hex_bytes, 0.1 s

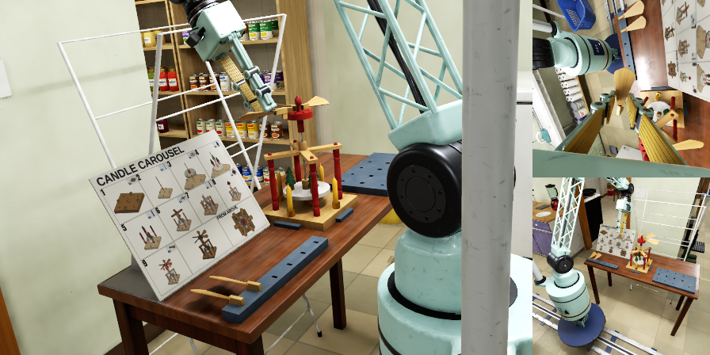R -35 228 1241, 44 86 -27, -48 47 74, 29. Base. Camera 579, -3 31 95, 99 11 0

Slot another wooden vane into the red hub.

70E85B79A7D579E72DFFC800800800
